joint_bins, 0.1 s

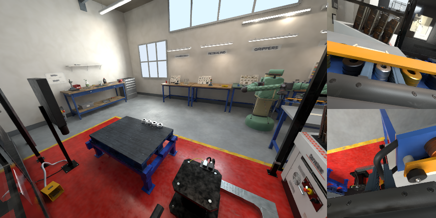R joints 88 30 -77 116 63 -98 81, 738 13 910, 50 1 -87, -1 100 0, 12. L joints 104 62 -120 136 -17 -75 -71, 736 264 909, 100 0 6, 0 -100 1, 31. Torso joints 453. Base. Camera 3145 -688 1537, -77 -50 -39, -52 85 -5

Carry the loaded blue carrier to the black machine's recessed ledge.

128 128 128 128 128 128 128 1 128 128 128 128 128 128 128 72 128 128 128 128
